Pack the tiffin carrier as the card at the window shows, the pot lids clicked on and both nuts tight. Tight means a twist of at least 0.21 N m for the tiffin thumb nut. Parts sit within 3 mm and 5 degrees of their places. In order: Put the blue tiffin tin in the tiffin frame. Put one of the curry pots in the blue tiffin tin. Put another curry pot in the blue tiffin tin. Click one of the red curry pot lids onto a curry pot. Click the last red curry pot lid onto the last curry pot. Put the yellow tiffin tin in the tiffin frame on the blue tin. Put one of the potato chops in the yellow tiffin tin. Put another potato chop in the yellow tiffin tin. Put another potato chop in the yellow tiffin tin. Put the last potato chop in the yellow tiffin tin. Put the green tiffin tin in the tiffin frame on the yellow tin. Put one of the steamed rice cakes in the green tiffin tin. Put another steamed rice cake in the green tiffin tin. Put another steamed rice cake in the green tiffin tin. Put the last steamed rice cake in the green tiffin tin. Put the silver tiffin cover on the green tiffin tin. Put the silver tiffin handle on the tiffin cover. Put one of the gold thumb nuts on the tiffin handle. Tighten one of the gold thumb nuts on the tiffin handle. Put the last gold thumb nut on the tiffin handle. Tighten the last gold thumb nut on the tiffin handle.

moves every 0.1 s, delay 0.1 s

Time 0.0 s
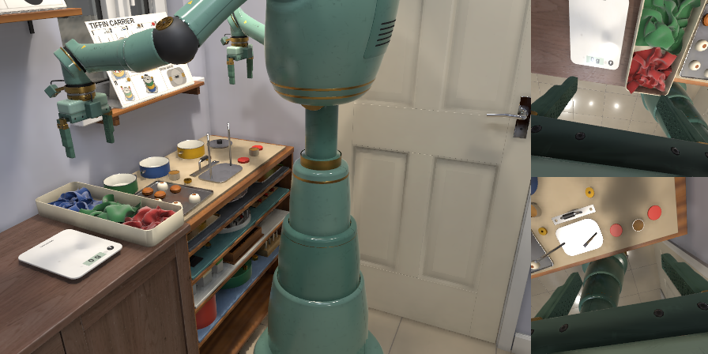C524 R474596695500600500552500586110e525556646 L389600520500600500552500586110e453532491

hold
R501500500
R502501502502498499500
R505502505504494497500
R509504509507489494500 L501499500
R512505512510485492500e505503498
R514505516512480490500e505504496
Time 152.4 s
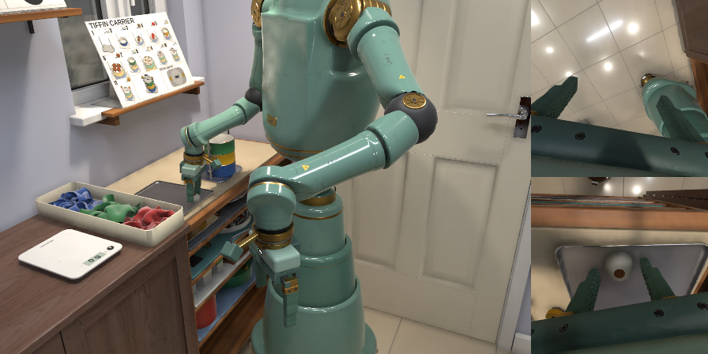C524 R434675601490599503478501402056e489602649 L500638417500600500459500591110e562564448

R500503500
hold
hold
R500500500500500500479
hold
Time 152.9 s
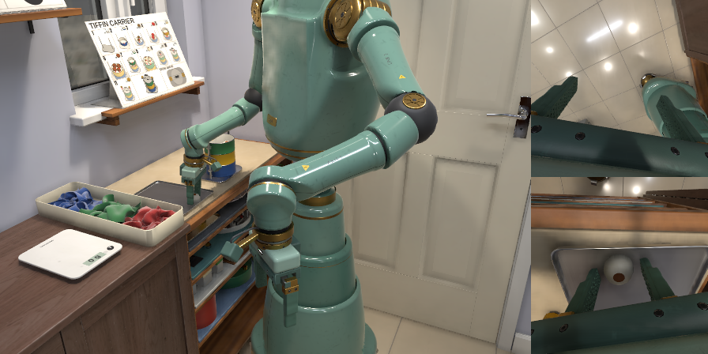C524 R434676601490599503478501402051e489602649 L500638417500600500459500591110e562564448

hold
hold
R500498500
R501493500
R502486501
R501479501e506500502
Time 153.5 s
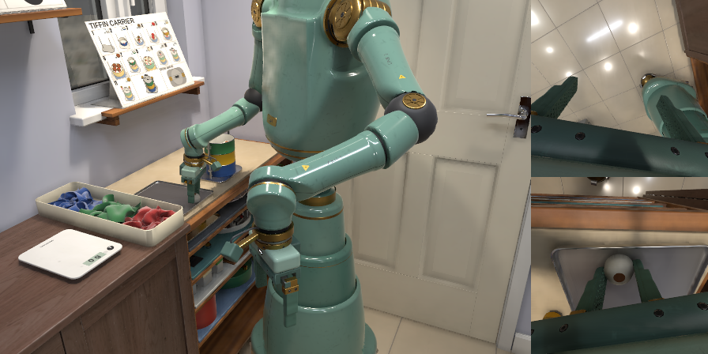C524 R434675601490599503478501402038e489602649 L500638417500600500459500591110e562564448

R500475500
R500479499
R500487500
hold
hold
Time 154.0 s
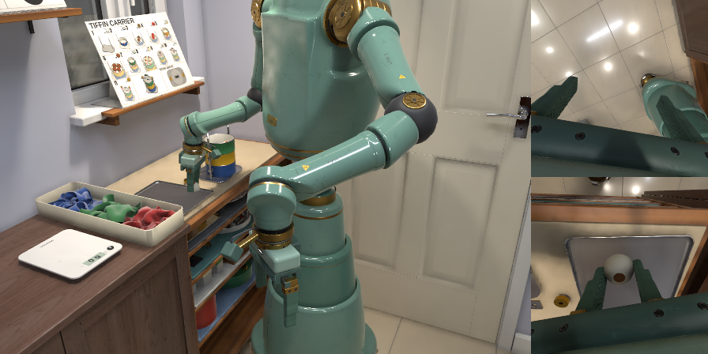C524 R434665601489599503478500402038e491602650 L500638417500600500459500591110e562564448

hold
R501494505500503500500
R503487512500506500500
R506476523500511500500
R508466530500516500500
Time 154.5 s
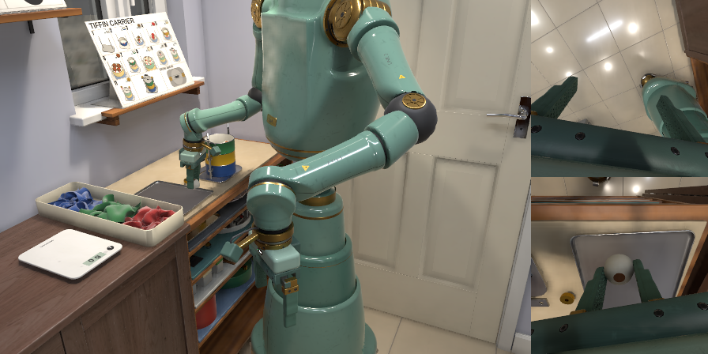C524 R435661604490599503473500404038e494602653 L500638417500600500459500591110e562564448

R510458537500519500500e523497511
R511455540500521499500
R511454542500522499500
R511455544501522499500
R512458547501523500500e510489522
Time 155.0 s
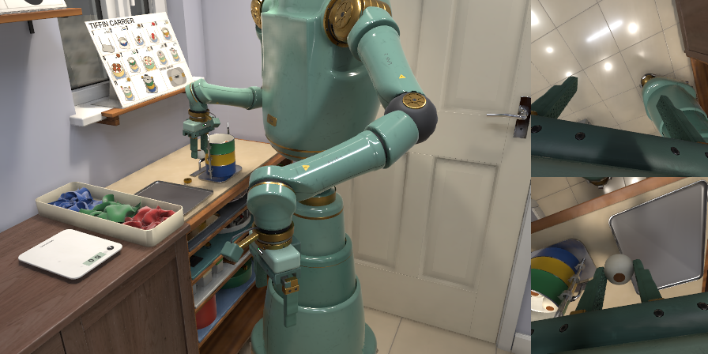C524 R439641622491599505444499417038e503600658 L501638417500600500459500591110e562564448

R513465550501523500500e503472550
R515480556501523499500e511463558
R515496561500523498500
R514510558500522499500
R513518552501520500500
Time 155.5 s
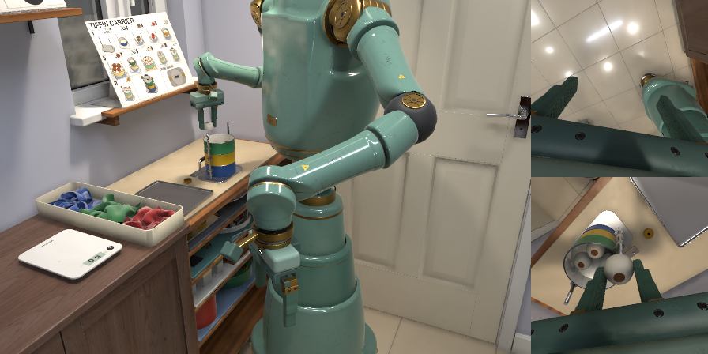C524 R445628653495600508414500450038e515588677 L500638417500600500459500591110e562564448

R511524540501515500500e525504486
R508525529501510500500e517506485
R505521516501506500500
R502515507
R500508501500500500500
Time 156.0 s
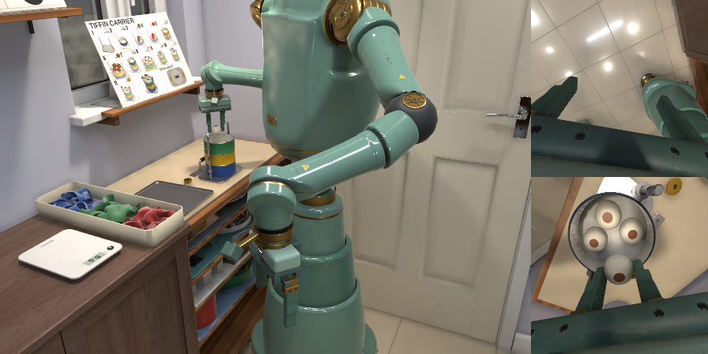C524 R449638668497599510405500468038e522589673 L500638417500600500459500591110e562564448

hold
hold
hold
R500507500
R501515500
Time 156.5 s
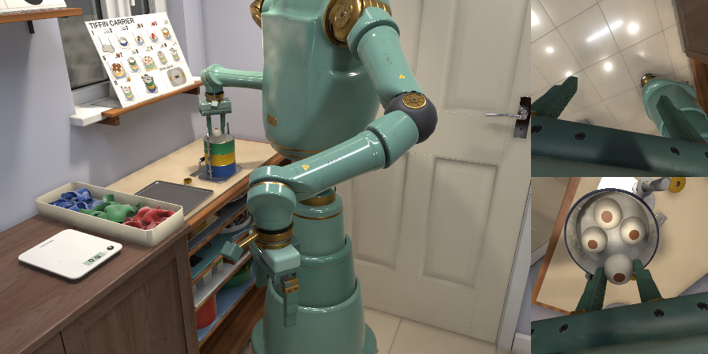C524 R449640669497599510405500468038e523590672 L500638417500600500459500591110e562564448

R501522500
R500525500
R499520499e500505491
R499512499
R500505499
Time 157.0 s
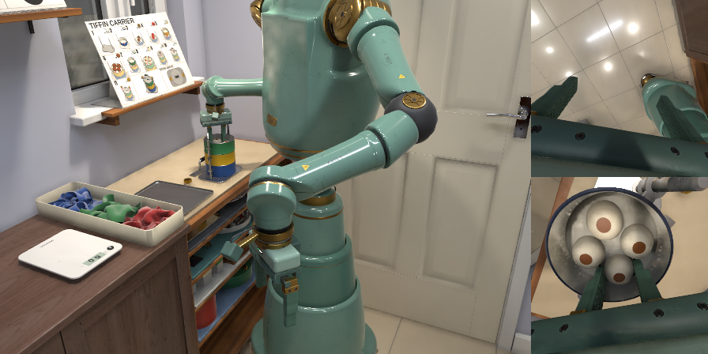C524 R449651668497599510405500468038e523592669 L500638417500600500459500591110e562564448

R501501500500500500505
hold
hold
hold
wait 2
R500491500
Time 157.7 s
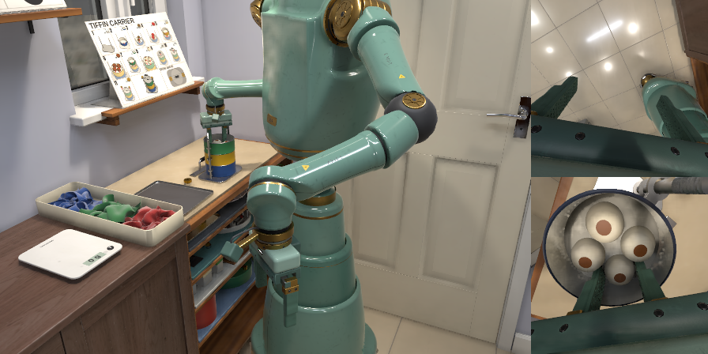C524 R449651668497599510405500468043e523592668 L500638417500600500459500591110e562564449

R500481499
R500470498
R500466499500503500500e497497508
R497472508497513499500e492499507
R494484518495523499503e488499507
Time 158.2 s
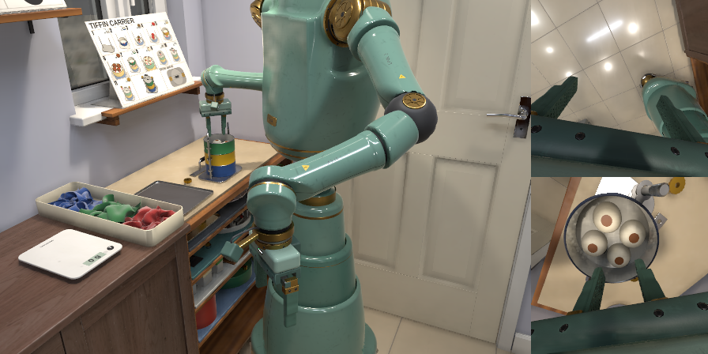C524 R449639668497599510404500472043e523590671 L500638417500600500459500591110e562564448

R493495526493530499500e488500505
R495503529492533500500e491502501
R499507531492535501500e496503498
R502510533493535502500e499503495
R502511533494535503500e498505494
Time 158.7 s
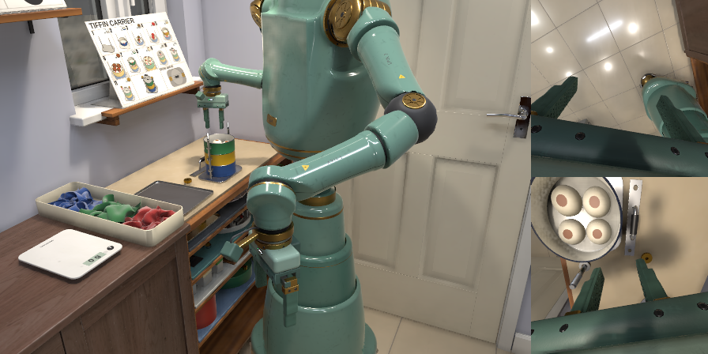C524 R446639684499600496406500533046e518591672 L500638417500600500459500591110e562564448

R500512532494535504500e496506493
R499513532494535505500e495506493
R499513533495535506500e495506492
R501514534497535506500e495506491
R501515533497535506500e494506491
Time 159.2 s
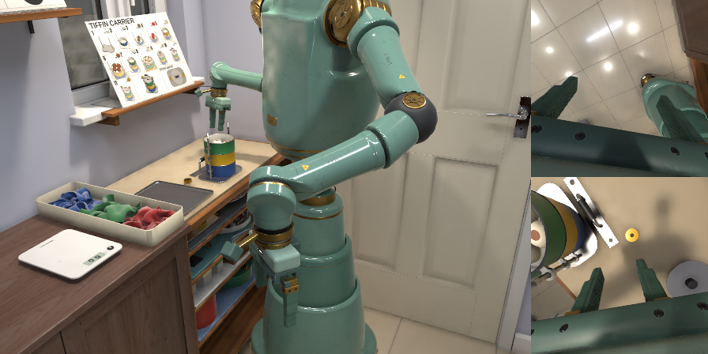C524 R446645699487598489439501579046e516593669 L500638417500600500459500591110e562564448

R501515534498534507500e494506492
R501515535499535507500e494506492
R502514535500535507500e493506491
R503513535501535508500
R503514536502535508500
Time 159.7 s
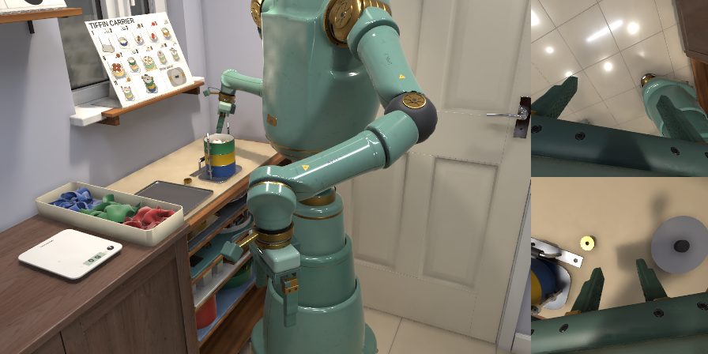C524 R446653717470595498498502600046e512596665 L500638417500600500459500591110e562564448

R502515538503535507500
R501516540504535506500
R501518539505533506500
R501520533505528505500
R500520526505521503500
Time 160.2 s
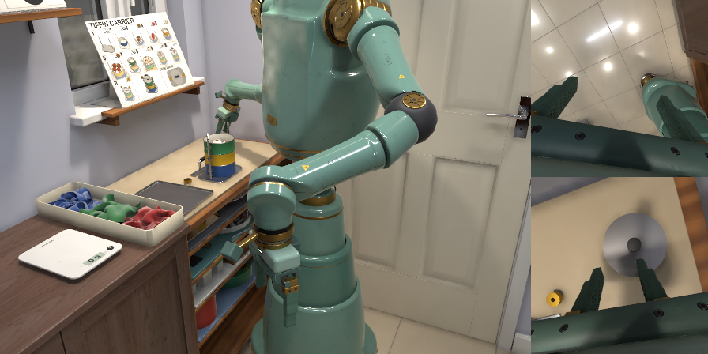C524 R446662736465591522556502583046e505597664 L500638417500600500459500591110e562564448

R498517517504512502500
R497512509
hold
hold
hold
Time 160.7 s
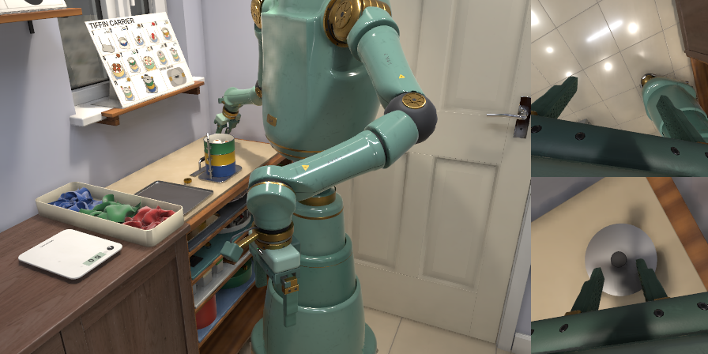C524 R445669742466589530568501574046e499596666 L500638417500600500459500591110e562564448

hold
hold
hold
R500500500
R499500500
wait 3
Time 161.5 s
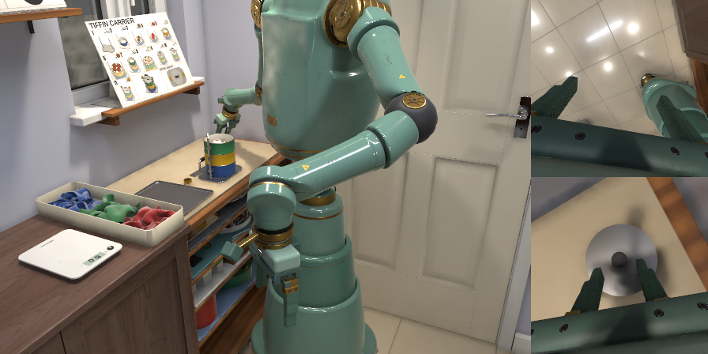C524 R445669742466589531567500574046e499596666 L500638417500600500459500591110e562564448

R497506504
R494512507
R493514506
R495511504
R498506502
